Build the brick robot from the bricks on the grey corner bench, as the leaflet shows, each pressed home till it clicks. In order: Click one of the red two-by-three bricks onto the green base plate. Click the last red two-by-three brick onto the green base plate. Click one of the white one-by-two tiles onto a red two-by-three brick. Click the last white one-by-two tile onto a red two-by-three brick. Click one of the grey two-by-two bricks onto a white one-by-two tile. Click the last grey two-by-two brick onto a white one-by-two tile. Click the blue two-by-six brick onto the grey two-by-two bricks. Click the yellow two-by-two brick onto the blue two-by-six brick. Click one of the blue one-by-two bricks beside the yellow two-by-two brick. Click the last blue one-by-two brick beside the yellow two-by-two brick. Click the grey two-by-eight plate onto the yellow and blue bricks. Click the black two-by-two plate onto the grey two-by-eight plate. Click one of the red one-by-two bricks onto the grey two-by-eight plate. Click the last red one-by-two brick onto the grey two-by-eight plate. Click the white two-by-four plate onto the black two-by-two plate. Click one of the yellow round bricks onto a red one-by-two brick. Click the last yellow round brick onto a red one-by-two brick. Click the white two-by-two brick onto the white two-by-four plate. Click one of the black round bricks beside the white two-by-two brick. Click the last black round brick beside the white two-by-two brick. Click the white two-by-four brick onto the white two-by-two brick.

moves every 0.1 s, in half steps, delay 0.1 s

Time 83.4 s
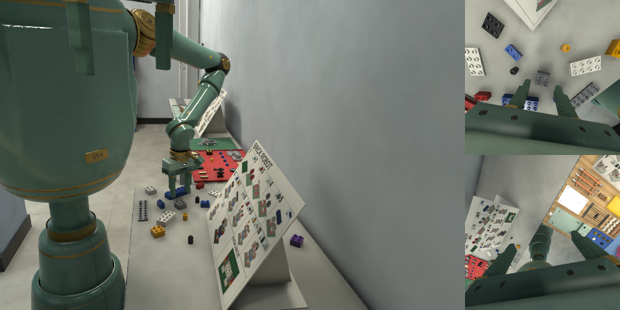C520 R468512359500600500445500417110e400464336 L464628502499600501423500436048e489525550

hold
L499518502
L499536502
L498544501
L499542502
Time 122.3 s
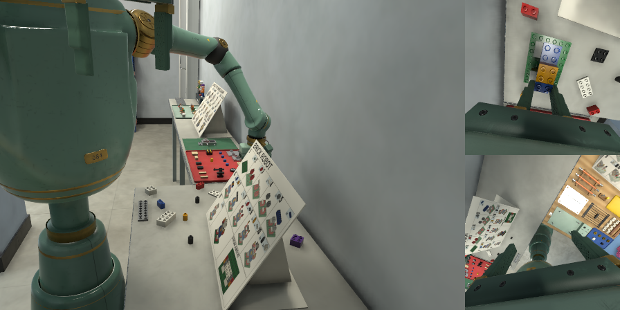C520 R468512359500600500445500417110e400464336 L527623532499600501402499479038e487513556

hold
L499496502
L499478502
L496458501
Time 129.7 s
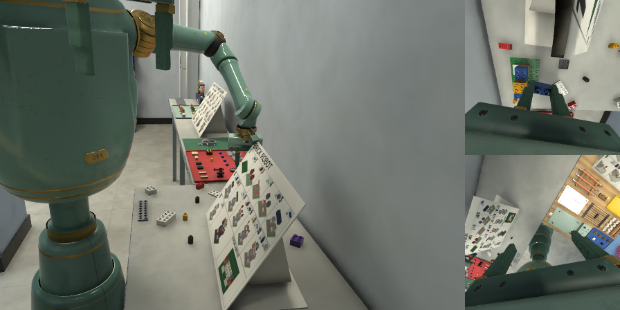C520 R468512359500600500445500417110e400464336 L518609515499600502400499493031e484507559

L562526516500480500500
L534544510501488498500
L511550505e519522479
L502542501
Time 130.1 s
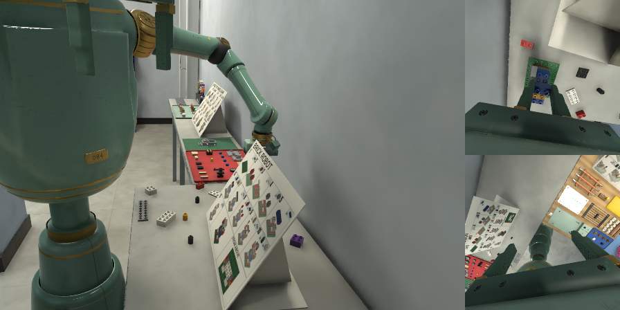C520 R468512359500600500445500417110e400464336 L530617518499600502402499480031e490514553

L501526498
L496516499
hold
hold
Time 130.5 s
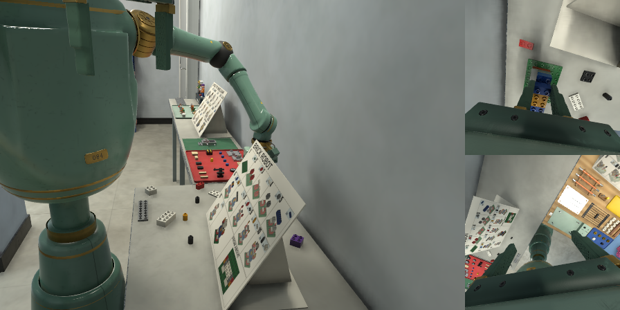C520 R468512359500600500445500417110e400464336 L530621517500600502402500480031e491516551

hold
L500500500499500502500
hold
hold
hold
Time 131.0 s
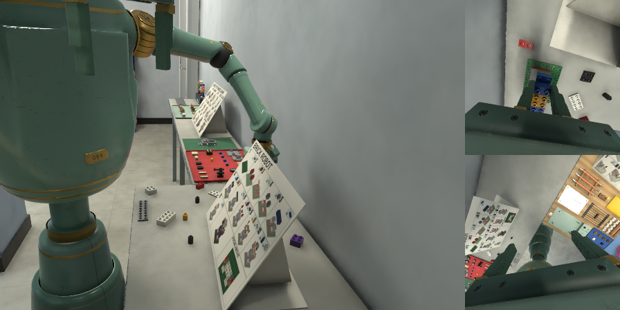C520 R468512359500600500445500417110e400464336 L530621517499600501402499480031e491516551

L497500503
L496502505
L498504508
hold
L501502504
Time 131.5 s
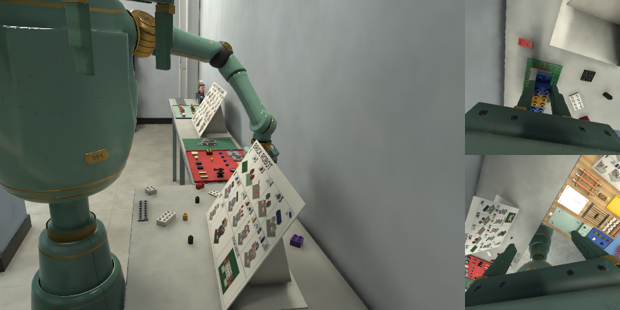C520 R468512359500600500445500417110e400464336 L530622518499600501402499480031e491516551

L501504502
L498502501
L494502500
hold
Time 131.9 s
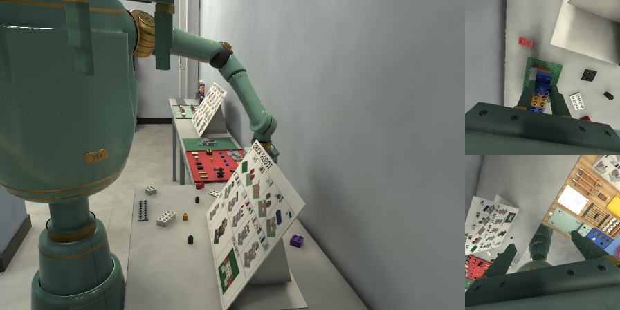C520 R468512359500600500445500417110e400464336 L530622518499600501402499480031e491516551

hold
hold
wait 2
L500506500
L500512500
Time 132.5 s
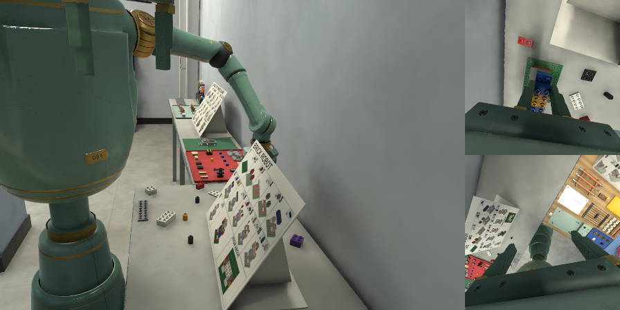C520 R468512359500600500445500417110e400464336 L530622518499600501402499480031e491516551

L500514500
L500514500
hold
hold
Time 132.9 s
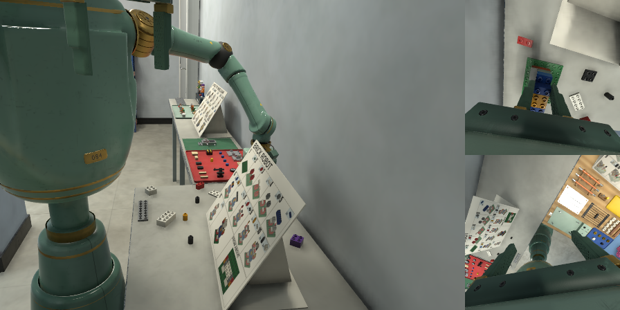C520 R468512359500600500445500417110e400464336 L530623518499600502402499480031e491517551

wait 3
L500506500
L500500500500500500517
hold
hold
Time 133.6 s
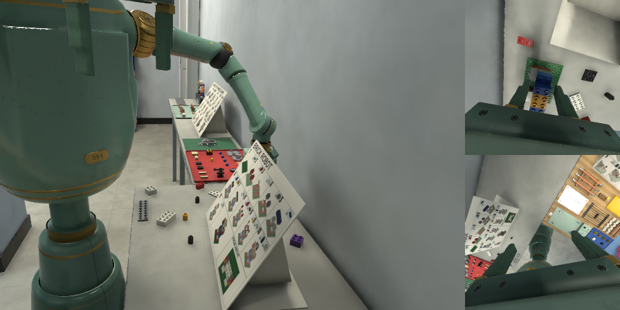C520 R468512359500600500445500417110e400464336 L530623519499600502402499480048e491516551

hold
L498494499
L500478500
L496462499
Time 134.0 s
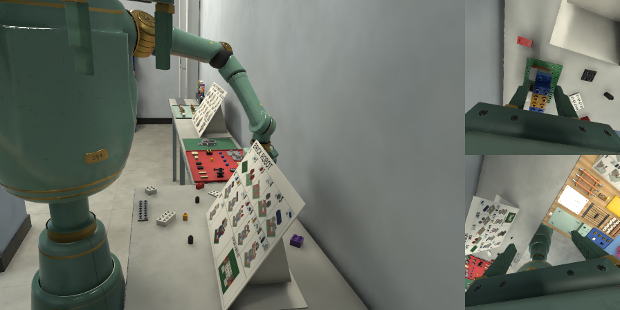C520 R468512359500600500445500417110e400464336 L529622518499600502402499480048e491516551

L471458493
L442468485
L418482475
L400496470500498500500
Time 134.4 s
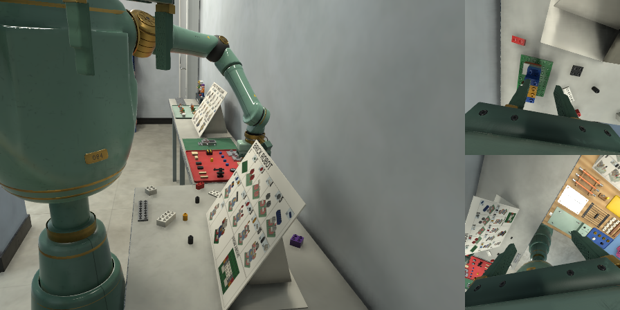C520 R468512359500600500445500417110e400464336 L519614515499600502402500480048e487510557

L395506468
L394512470
L392512472499498502500
L389512473
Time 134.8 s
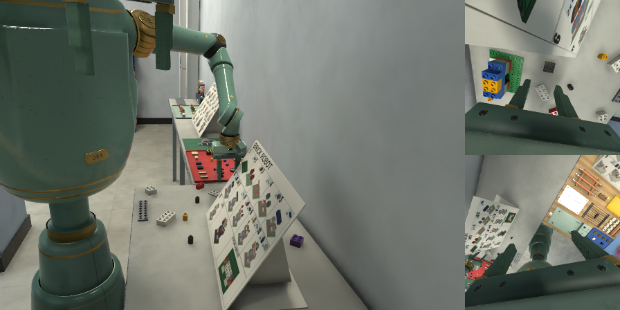C520 R468512359500600500445500417110e400464336 L500616510500600502402500479048e485510558

L391512474
L393514474500498500500
L393514472
L393514474499498502500
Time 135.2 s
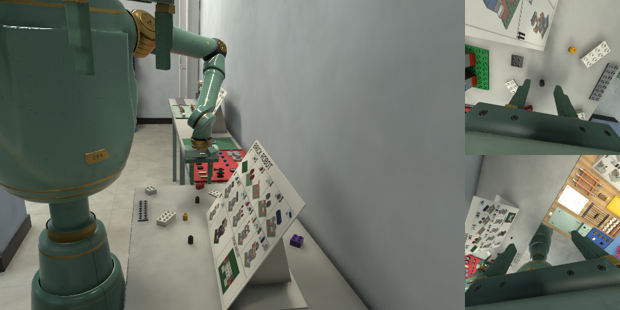C520 R468512359500600500445500417110e400464336 L475619504500600502403500478048e486516556

L391514474499498502500e511558472
L392516472e508570465
L394518470e501582461
L395522473500498500500e489590459
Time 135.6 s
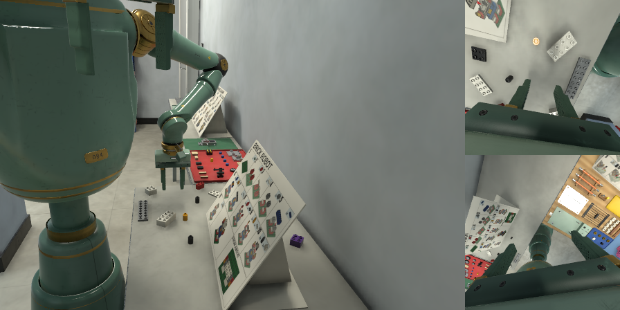C520 R468512359500600500445500417110e400464336 L455622499499600501403499477048e487526551

L405522476
L420524482
L443526487
L467524492
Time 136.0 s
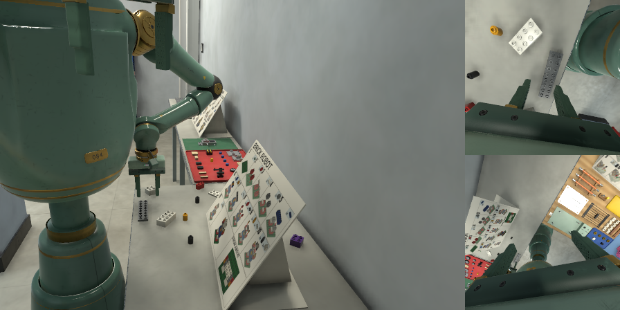C520 R468512359500600500445500417110e400464336 L436627494499600501403500476048e483543544

L487514496
hold
L500500500
hold
hold
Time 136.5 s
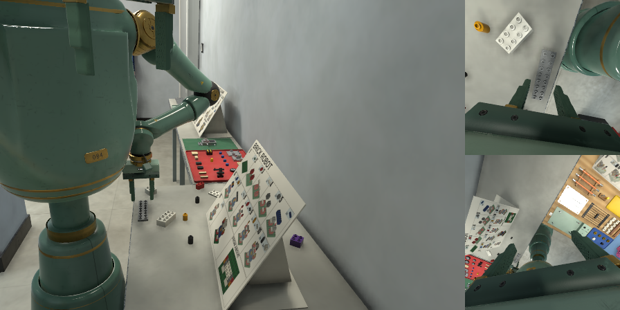C520 R468512359500600500445500417110e400464336 L434630493499600501403500476048e481548541

L500516500
L502534499
L501542498
L499540498
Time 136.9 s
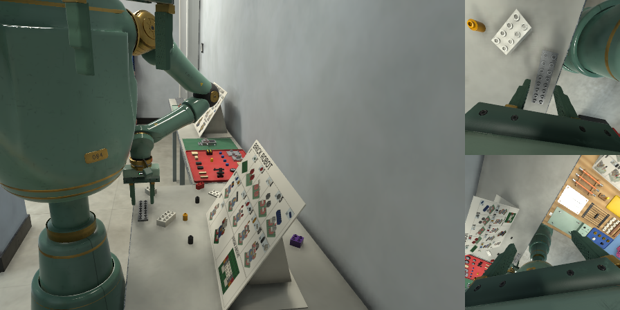C520 R468512359500600500445500417110e400464336 L434636493499600501403500476048e480550540

L500530500
L500518500
hold
hold
